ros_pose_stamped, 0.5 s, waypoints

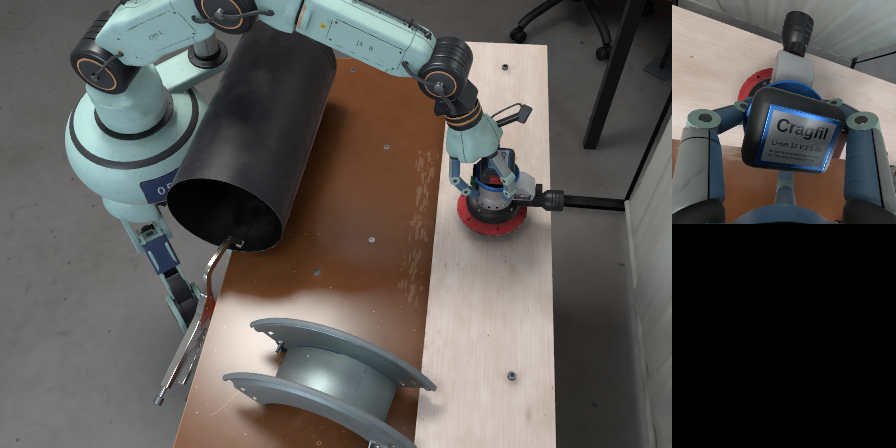R 607 407 118, 33 19 -92, 51 -86 0, 59, tips 0 -40 147, 33 24 147, -25 18 148. Camera 1111 -201 1065, -51 29 -81, 58 81 -8
pose: {position: {x: 0.6066, y: 0.4073, z: 0.1176}, orientation: {x: -0.945, y: -0.262, z: -0.189, w: 0.050}}
gripper: {position: 0.0585}
thumb: {thumb_x: 0.0000, thumb_y: -0.0396, thumb_z: 0.1474}
index: {index_x: 0.0334, index_y: 0.0242, index_z: 0.1471}
middle: {middle_x: -0.0253, middle_y: 0.0179, middle_z: 0.1478}

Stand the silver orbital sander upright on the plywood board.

pose: {position: {x: 0.6058, y: 0.4101, z: 0.1106}, orientation: {x: -0.944, y: -0.262, z: -0.193, w: 0.053}}
gripper: {position: 0.0440}
thumb: {thumb_x: 0.0000, thumb_y: -0.0169, thumb_z: 0.1404}
index: {index_x: 0.0250, index_y: 0.0141, index_z: 0.1453}
middle: {middle_x: -0.0144, middle_y: 0.0060, middle_z: 0.1431}
